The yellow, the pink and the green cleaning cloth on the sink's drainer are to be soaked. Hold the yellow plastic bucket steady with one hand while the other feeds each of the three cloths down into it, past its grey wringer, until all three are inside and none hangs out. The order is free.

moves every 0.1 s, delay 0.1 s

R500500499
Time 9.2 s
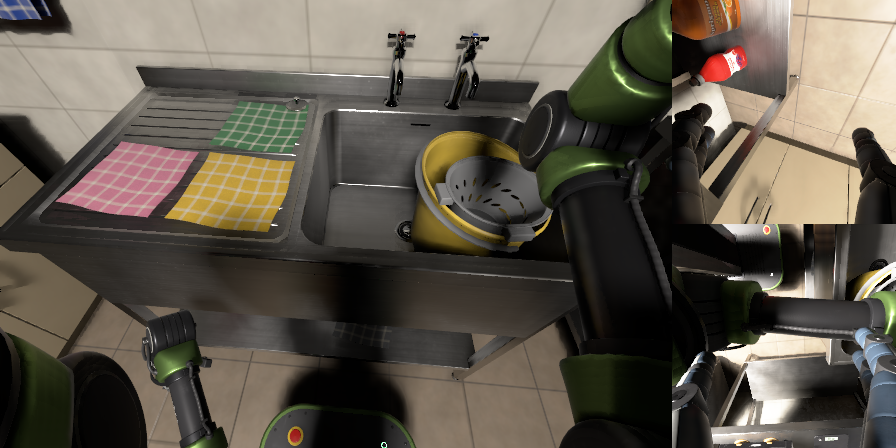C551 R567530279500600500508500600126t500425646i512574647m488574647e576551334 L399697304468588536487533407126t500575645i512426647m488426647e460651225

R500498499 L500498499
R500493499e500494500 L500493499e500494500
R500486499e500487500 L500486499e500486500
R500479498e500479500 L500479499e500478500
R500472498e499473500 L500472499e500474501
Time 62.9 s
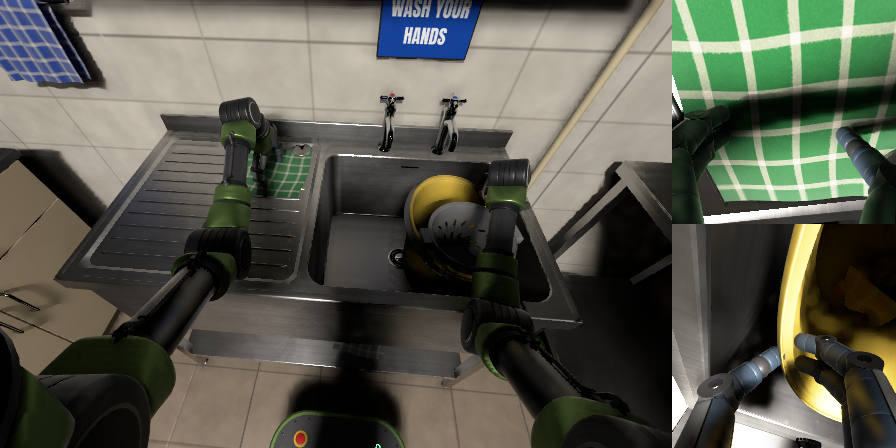C552 R614662406505591540410522462008t500492645i512518646m488517646e571639297 L448653428500600499535501594100t500559645i512442647m488442646e442620328

hold
Lt500500501
L499503499499500500500m500501501
hold
L499504498
L499504498t500496500i500505500m500505500
L500504499m500504500
L500504500t500489500i500512500m500512500
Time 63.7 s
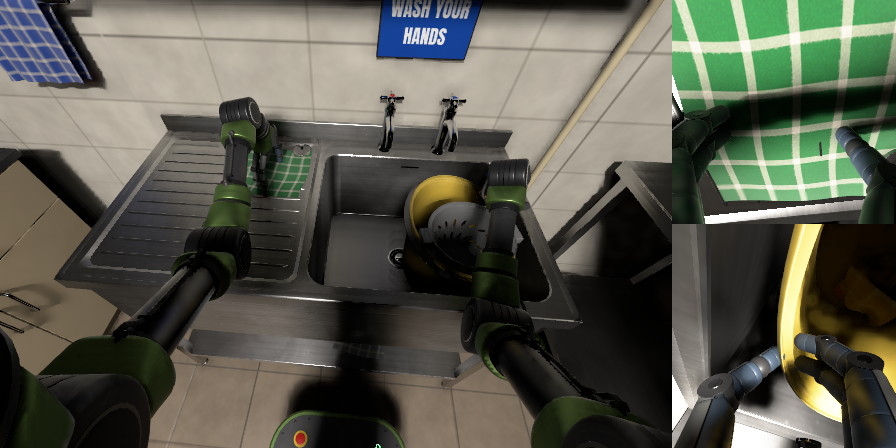C552 R614662406505591540410522462008t500492645i512518646m488517646e571639298 L448653429500600499535501594098t500558646i512444647m488443647e442620329

L500504501t500488500i500512500m500512500
L500504501t500488500i500513500m500512500
L500504501t500488500i500513500m500513500
L501504501499500500500t500487500i500513500m500513500
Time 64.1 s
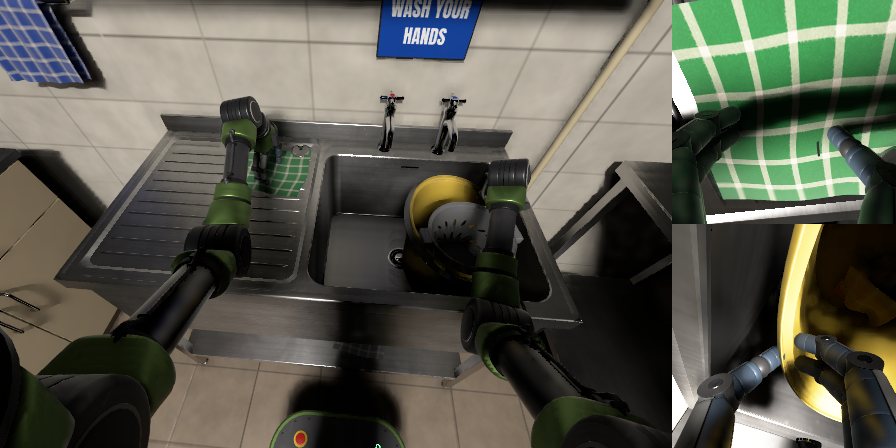C552 R614662406505591540410522462008t500492645i512518646m488517646e571639298 L448653429499600499535501594075t500547645i512456646m488454646e442618330

L501504501t500487500i500512500m500513500
L501504501t500488500i500512500m500512500
Lt500488500i500512500m500512500
L500504500t500488500i500511500m500512500
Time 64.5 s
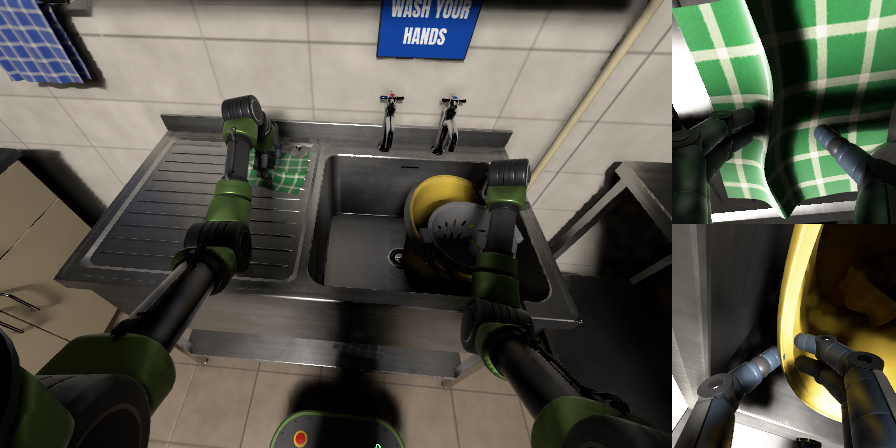C552 R614662406505591540410522462008t500492645i512518646m488517646e571639298 L448653431499600498535502594048t500534645i512469646m488468646e442617330

L500504500t500488500i500511500m500511500
L500505500t500495500i500504500m500504500
L500504500t500495500i500504500m500504500
L500505500t500495500i500504500m500504500
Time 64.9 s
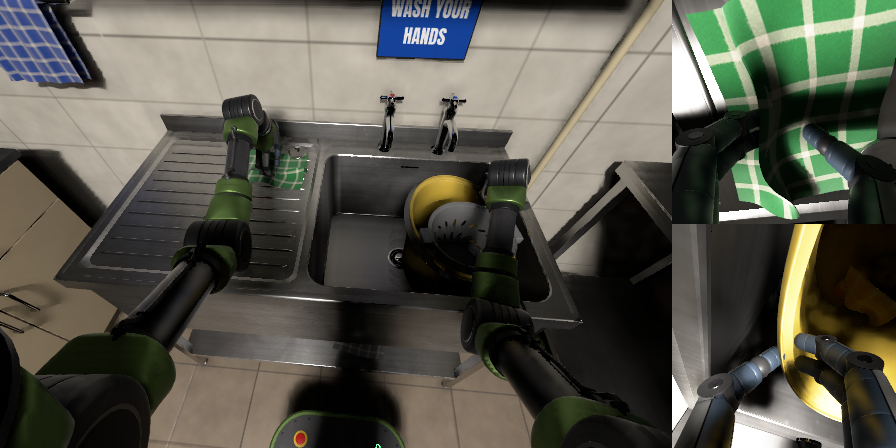C552 R614662406505591540410522462008t500492645i512518646m488517646e571639298 L449653431500600499535501594032t500526645i512478646m488476646e443616331

L500504500
L500504500t500496500i500504500
Lt500495500i500504500m500504500
Li500504500
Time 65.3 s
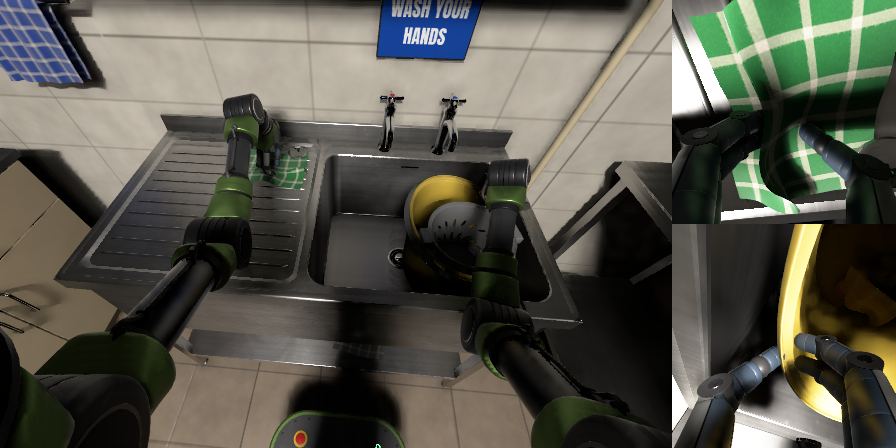C552 R614662406505591540410522462008t500492645i512518646m488517646e571639298 L449653432500600499535501594026t500523645i512481646m488479646e443615331

Lt500495500i500504500m500504500
Lt500495500i500504500m500504500
Lt500495500i500504500
Lt500495500i500504500m500504500
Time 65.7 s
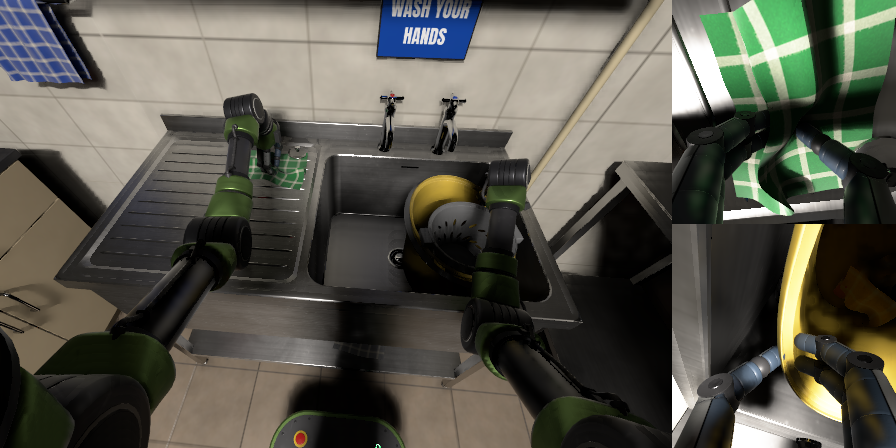C552 R614662406505591540410522462008t500492645i512518646m488517646e571639298 L449653432500600499535501594018t500519645i512486646m488483646e443615331

Lt500495500i500504500m500504500
Lt500495500i500504501
Lt500495500i500504501m500504501
Lt500495500i500504500
